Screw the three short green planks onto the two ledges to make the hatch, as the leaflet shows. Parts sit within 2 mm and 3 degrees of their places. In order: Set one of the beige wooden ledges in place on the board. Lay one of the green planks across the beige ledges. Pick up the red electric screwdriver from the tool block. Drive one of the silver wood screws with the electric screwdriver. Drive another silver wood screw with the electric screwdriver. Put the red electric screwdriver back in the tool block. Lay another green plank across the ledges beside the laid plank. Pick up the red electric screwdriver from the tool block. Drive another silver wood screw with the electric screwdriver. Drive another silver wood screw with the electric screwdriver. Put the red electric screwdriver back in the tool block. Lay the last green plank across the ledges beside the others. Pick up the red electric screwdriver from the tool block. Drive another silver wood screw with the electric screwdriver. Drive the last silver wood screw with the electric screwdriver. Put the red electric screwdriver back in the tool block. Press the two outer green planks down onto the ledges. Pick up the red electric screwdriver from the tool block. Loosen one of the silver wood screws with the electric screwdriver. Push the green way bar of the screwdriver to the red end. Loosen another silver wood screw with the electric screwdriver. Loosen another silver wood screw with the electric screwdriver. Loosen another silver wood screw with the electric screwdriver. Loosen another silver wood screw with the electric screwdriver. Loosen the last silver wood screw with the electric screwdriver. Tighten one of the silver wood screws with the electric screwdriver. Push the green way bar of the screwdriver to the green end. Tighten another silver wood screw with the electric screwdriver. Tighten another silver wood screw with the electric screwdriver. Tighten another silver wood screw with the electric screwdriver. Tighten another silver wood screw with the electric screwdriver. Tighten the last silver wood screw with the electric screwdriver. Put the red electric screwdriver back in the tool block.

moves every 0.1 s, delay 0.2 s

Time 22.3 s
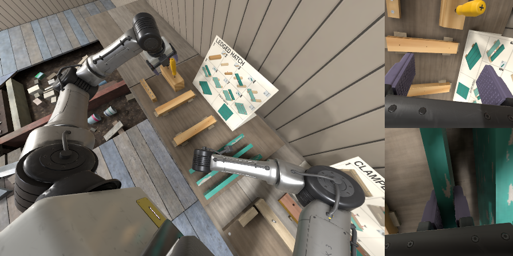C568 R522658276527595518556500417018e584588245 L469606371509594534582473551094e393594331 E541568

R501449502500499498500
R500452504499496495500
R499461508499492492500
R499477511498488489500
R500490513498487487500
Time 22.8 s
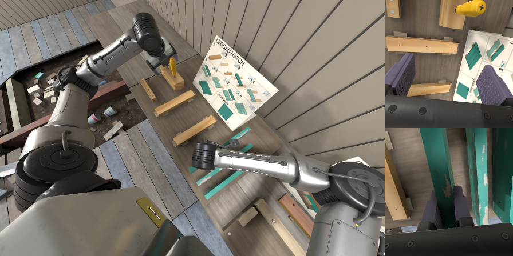C568 R522636277529594518558498418018e585576247 L469606371509593534582473551094e393594331 E541568

R500497513498487487500
R499497513498486487500
R499497513498486487500
R499496513498487487500
R499497513498487487500
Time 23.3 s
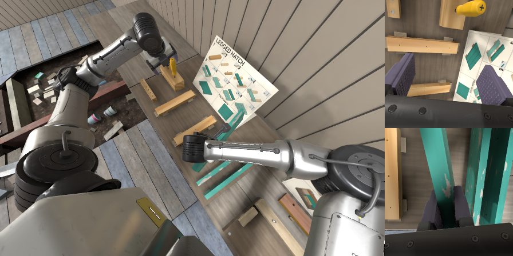C568 R521630284545586524575478438018e575564256 L469606371509594534582473551094e393594331 E541568

R499497513498487487500
R499496513498487487500
R499496513498487487500
R498497514498486487500
R498496514498486487500
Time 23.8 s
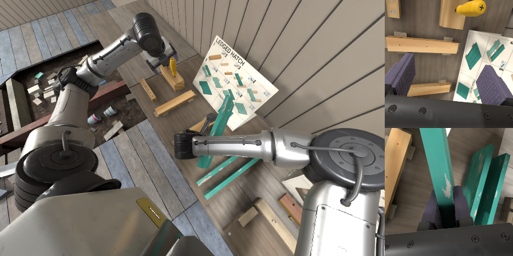C568 R521629290557576532580458457018e567559260 L469606371509594534582473551094e393594331 E541568

R498496513498487487500
R498496513498487488500
R498497513498487488500
R498496514498487487500 L502501499499500500500
R497496514498486487500e489499504 L511503490496500503500e513500507
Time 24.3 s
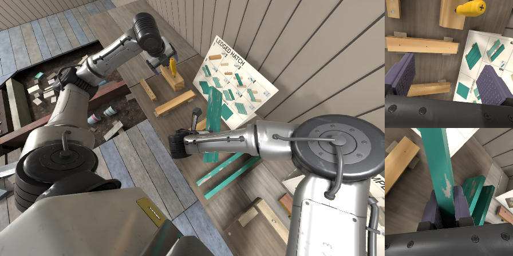C568 R520627298563563545576438480018e557553263 L469606371509594534582473551094e393594331 E541568

R497497514498486487500e499510502 L523505479492499506500e525497513
R499497513498487487500e501511502 L533506470489499508500e536495517
R499496513499487487500e500508501 L539508466486499510500e544494518
R498497514499487488500e502509500 L540509464485499511500e548493517
R497497514498487488500e504511500 L540508463485499511500e548486516
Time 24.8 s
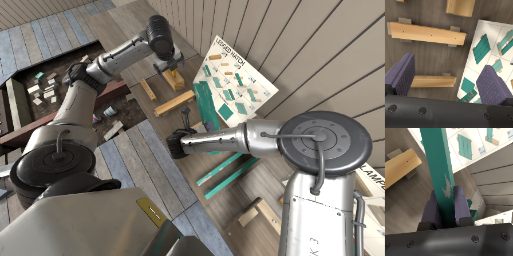C568 R518626306563549560558419504018e553555265 L480609361500598521583488554094e408593338 E541568

R497497513498487488500e504510500 L540508462485499511500e548483513
R497497512499488488500e503507500 L540507463486499511500e549483510
R499498509499491491500e502504500 L540507464486499510500e550487506
R499498506499493494500e502503499 L537507466486499509500e547490502
R499498503 L530505473489499507500e536490500
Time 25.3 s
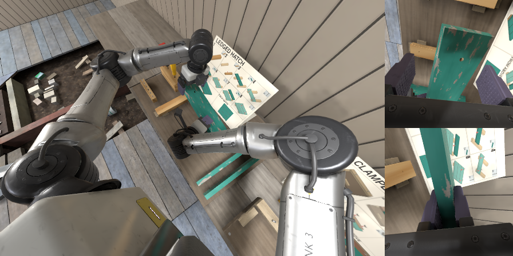C568 R517625313557538573536409519018e555559265 L502613341478597494581521555094e435585344 E541568

L520503481492499505500e527492499
R499500501501500500500 L510502491e514496499
Le504498500
R499499500 L500500500500500500500
R499499500501500500500
